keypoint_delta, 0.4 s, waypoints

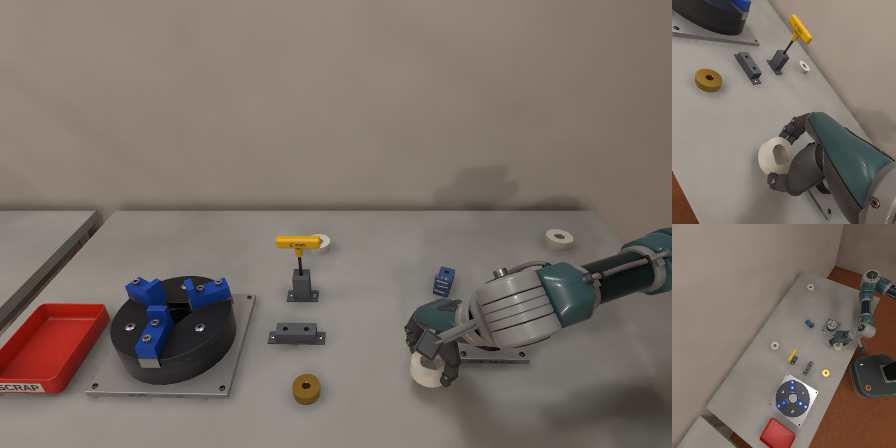R 136 528 418, 1 100 0, -42 1 91, 52, tips 15 12 124, 23 80 125, 6 78 125, -10 42 56, -22 41 51. Base. Camera 590, -1 55 84, 100 2 0

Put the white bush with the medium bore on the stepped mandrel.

R545447534518499534483499465t501515498i499493499m500492498r500500500l500500500 B500500500
